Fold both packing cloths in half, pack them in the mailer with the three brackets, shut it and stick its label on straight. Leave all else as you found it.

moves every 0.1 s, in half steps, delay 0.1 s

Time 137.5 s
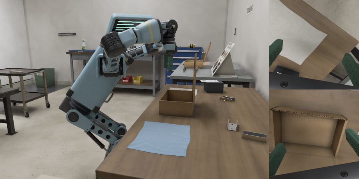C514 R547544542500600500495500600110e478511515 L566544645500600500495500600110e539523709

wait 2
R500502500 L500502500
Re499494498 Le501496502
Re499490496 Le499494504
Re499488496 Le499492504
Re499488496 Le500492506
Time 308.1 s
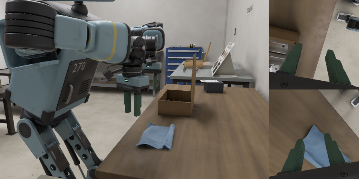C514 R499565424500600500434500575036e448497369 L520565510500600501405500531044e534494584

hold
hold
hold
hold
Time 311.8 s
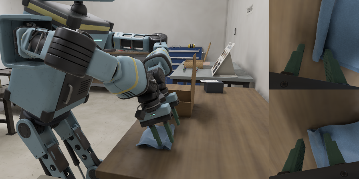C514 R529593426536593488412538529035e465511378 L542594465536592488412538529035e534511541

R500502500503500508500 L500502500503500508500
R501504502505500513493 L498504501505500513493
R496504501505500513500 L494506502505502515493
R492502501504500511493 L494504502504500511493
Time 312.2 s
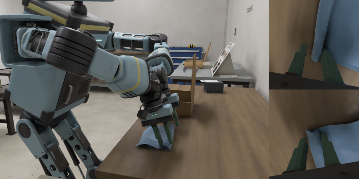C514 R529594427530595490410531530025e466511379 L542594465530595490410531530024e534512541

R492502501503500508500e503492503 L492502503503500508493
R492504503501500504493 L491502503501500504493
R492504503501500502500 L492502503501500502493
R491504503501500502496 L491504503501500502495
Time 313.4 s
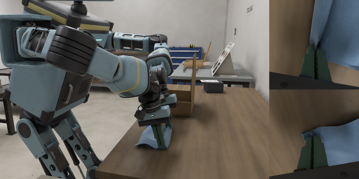C514 R525595428525597492408526530002e465510379 L538595466525597492408526531002e533513542

R496486501501500502504 L496486499
R492472503 L490470501501500502500
R489454504501500502500 L487454505e505466507
R487444505 L487444507501500502500e505460509
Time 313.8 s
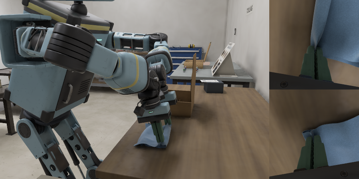C514 R524591428524597492408525531002e465508378 L537591467524597492408525531002e534511542

R489440504 L487440505e503460509
R491440503 L487440505500500500500
R491438505499500498500 L491440505499500498500
R489438506e490462497 L494440506499500498500
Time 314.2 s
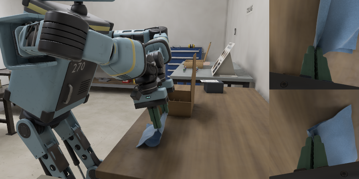C514 R521578429524597492408525530002e462502376 L534578468524597492408526531002e535502544

R491436505497500499500 L493440505501500497500
R494438506497500499500 L494438502499500498500
R498438505499500496500 L498438505499500496500
R502436506498500494500 L499436509498500494500
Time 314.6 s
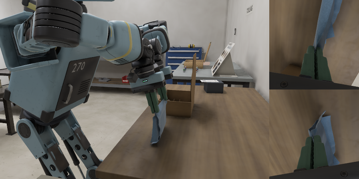C514 R520564430526596491409527530002e460494376 L533565469526596491409527530002e534495547

R500436506497500492500 L499436509497500492500
R498438507497500492500e489464500 L500436506499500492500
R503438508497500492500 L505438507499500492500
R505440507497500492500 L505440507497500492500
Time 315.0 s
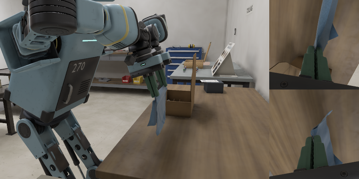C514 R520550432531594489410533530002e458488375 L533551471531594490410533530002e534487550

R505452507497500492500 L504452505497500492500
R504468505 L503468503e495476504
R501484502499500498500 L503484501499500498500e494486502
Le498494501
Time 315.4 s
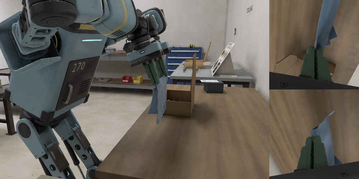C514 R521541433535593488412537529002e457483376 L534541472535593488412537530002e532481552

R500502500
hold
hold
hold
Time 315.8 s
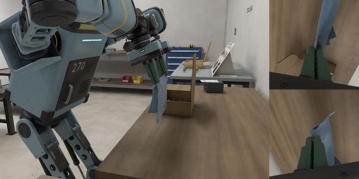C514 R521541433535593488412537529002e457482376 L534541472535593488412537529002e532480553

hold
hold
hold
hold
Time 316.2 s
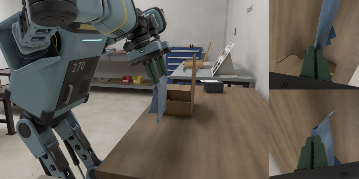C514 R521541433535593488412537529002e457482376 L534541472535593488412537529002e532480553

hold
hold
hold
hold
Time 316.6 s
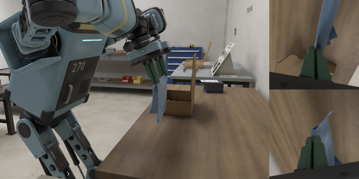C514 R521541433535593488412537529002e457482376 L534541472535593488412537529002e532480553

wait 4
R506494498499500496500 L504494499499500496500
R511488496497500491500 L509488497497500491500
R515482495497500486500 L515482495495500487500
R517480494497500484500 L517478494497500484500
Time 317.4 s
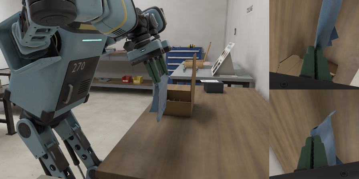C514 R522540432538592487413540528002e457482376 L535540471538591487413540529002e532479553

R516482497495502487500 L515478495497500486500
R512488498496502489500 L512486498496500489500
R506494500 L506494500
hold
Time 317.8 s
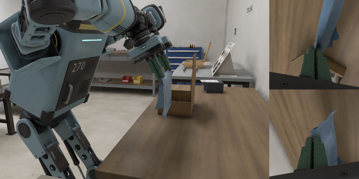C514 R525536432547587484418550528002e457481376 L538536470547587485418550528002e531477553

hold
hold
hold
B500503500
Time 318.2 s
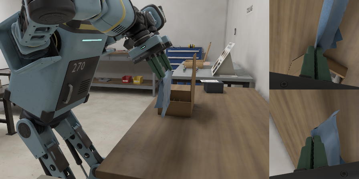C514 R525536432547587484418550528002e456481376 L538536470548586484418550528002e531477553

B499507500
B498512500
B497516500
B496520500
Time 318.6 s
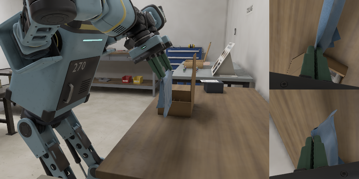C514 R526536434547587484418550528002e457481379 L539536473548587484418550528002e532477555

B496524500
B496528499
B495530499
B494532500
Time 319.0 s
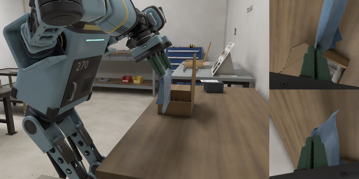C514 R527536444547587484418550528002e458481389 L540536483548586484418550528002e533477566

B494535500
B494536499
B494537499
B494538500
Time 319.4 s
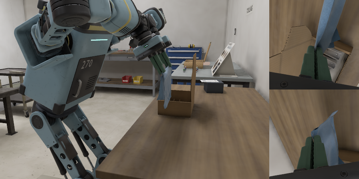C514 R529536459547587484418550528002e461481404 L542536498548586484418550528002e536477580

B494538500
B494537500
B494536499
B494535499
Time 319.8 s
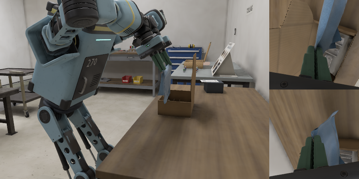C514 R532536475547587484418550528002e463481420 L545536514548586484418550528002e538477597

B494532500
B495529500
B496527500
B496523499
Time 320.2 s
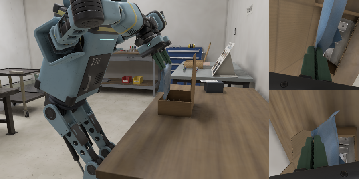C514 R534536490547587484418550528002e465481435 L547536528548586484418550528002e541477611

B496519500
B497515500
B498512500
B499507500
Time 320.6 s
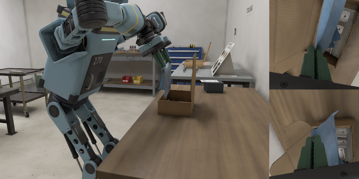C514 R535536498547587484418550528002e467481443 L549536537548586484418550528002e542477619

hold
hold
hold
hold
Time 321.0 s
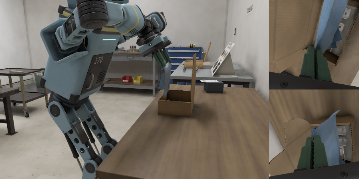C514 R536536500547587484418550528002e467481445 L549536539548586484418550528002e542477621

hold
hold
hold
hold
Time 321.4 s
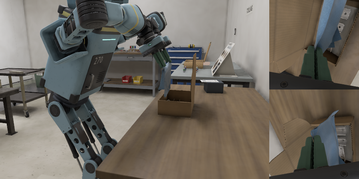C514 R536536500547587484418550528002e467481445 L549536539548586484418550528002e542477621

hold
R505500509 L505500509
R510502518 L510500518
R516504528 L516504526
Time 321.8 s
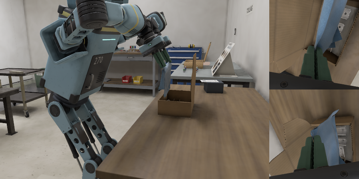C514 R536536500547587484418550528002e467481445 L549536539548586484418550528002e542477622

R518504534500498500500 L518506532
R518506538 L519508536
R518508538 L517510536500498500500
R517512536 L516514535
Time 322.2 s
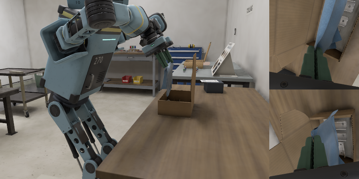C514 R540537507547587484418550527002e474481450 L553537546548586484418550528002e543478629

R514518535 L513518531
R513524531e529502528 L512522530
R512528528 L509526526
R507532519 L505534520
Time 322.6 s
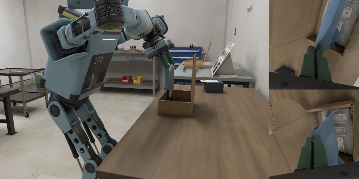C514 R543541515547587484418550527002e481482456 L556541553548587484418550527002e544480636

R500540511 L501540510
R495540504 L497540503
R492540501 L492540503
R486538503 L487538507e504514499
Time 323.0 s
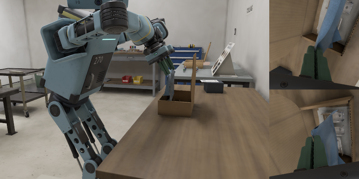C514 R544549518547587484418550527002e484485459 L557549555548587484418550527002e545485638

R483536506 L483532506e504512499
R483526506 L483524506e503506501
R486514503 L487514505e502508499
R492504503 L492506503e501500502
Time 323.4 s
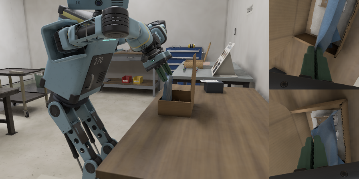C514 R541556519547587484418550527002e485490458 L553556557548587484418550527002e546488637

L496506501
R500498500
hold
hold
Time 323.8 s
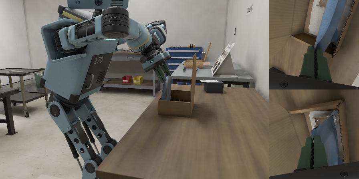C514 R540557519547587484418550527002e485490458 L552557557548587484418550527002e546488637

hold
R498504501 L498504501
R496508499 L496510501
R496512499 L496514501
